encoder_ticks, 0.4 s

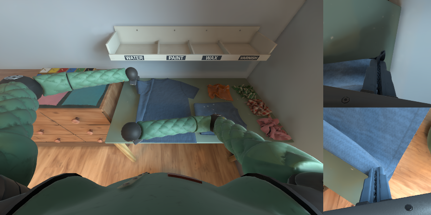R joints 46 14 -89 128 -153 104 -24, 416 166 836, 33 13 -94, -76 -55 -34, 2. L joints 75 44 -95 99 -145 66 -22, 903 236 878, 63 13 -76, 78 -9 62, 4. Torso joints 730. Base. Head 0 52. Camera 138 4 1482, 61 0 -79, 0 -100 0
2569,2204,1040,3502,310,3236,1774,2,2900,2551,968,3175,397,2796,1799,4,730,0,0,2048,2048,2638

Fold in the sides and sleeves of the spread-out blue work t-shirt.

2633,2146,980,3446,377,3283,1820,0,2881,2597,977,3128,522,2694,1730,0,731,0,0,2048,2048,2638
